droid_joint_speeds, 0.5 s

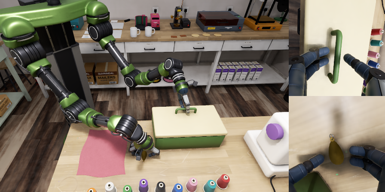R joints -9 42 71 17 -77 161, 739 -81 2, -4 6 -100, -86 -51 0, 44, tips 0 -31 130, 12 30 131, -12 30 131. L joints 4 40 92 35 -73 138, 785 191 155, 48 -12 -87, 64 -63 44, 28, tips 0 22 145, 12 -23 146, -12 -23 146. Torso joints 516. Camera 1045 -420 775, -51 57 -65, 74 67 0

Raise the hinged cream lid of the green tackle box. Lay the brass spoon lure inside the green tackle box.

[0.00, 0.00, 0.00, 0.00, 0.00, 0.00, 0.65, 0.000, 0.000, 0.000, 0.000, 0.000, 0.000, 0.000, 0.000, 0.000, 0.00, 0.00, 0.00, 0.00, 0.00, 0.00, 0.92, 0.000, -0.014, 0.001, 0.000, 0.014, 0.002, 0.000, 0.014, 0.002, 0.000]
